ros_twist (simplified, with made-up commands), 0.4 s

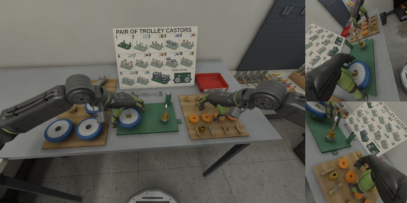R 431 -239 45, 2 1 -100, 83 56 2, 56, tips 15 11 125, 24 82 125, 7 83 126, -10 40 66, -21 39 60. L 402 95 57, 0 -2 -100, -55 83 -2, 96, tips 15 18 120, 21 -112 121, 4 -112 122, -13 -113 118, -28 -107 101. Base. Head 0 48. Camera 101 -1 488, 67 0 -75, 0 -100 0

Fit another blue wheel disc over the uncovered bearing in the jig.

right_twist: {linear: {x: 0.000, y: 0.000, z: 0.000}, angular: {x: 0.00, y: 0.00, z: 0.00}}
right_gripper: {position: 0.056}
right_thumb: {thumb_x: 0.000, thumb_y: 0.000, thumb_z: 0.000}
right_index: {index_x: 0.000, index_y: 0.000, index_z: 0.000}
right_middle: {middle_x: 0.000, middle_y: 0.000, middle_z: 0.000}
right_ring: {ring_x: 0.000, ring_y: 0.000, ring_z: 0.000}
right_little: {little_x: 0.000, little_y: 0.000, little_z: 0.000}
left_twist: {linear: {x: 0.002, y: -0.001, z: 0.128}, angular: {x: 0.00, y: 0.00, z: 0.00}}
left_gripper: {position: 0.096}
left_thumb: {thumb_x: 0.000, thumb_y: 0.000, thumb_z: 0.000}
left_index: {index_x: 0.000, index_y: 0.000, index_z: 0.000}
left_middle: {middle_x: 0.000, middle_y: 0.000, middle_z: 0.000}
left_ring: {ring_x: 0.000, ring_y: 0.000, ring_z: 0.000}
left_little: {little_x: 0.000, little_y: 0.000, little_z: 0.000}
cmd_vel: {linear: {x: 0.000, y: 0.000}, angular: {z: 0.000}}
head: {pan: 0.00, tilt: 0.00}
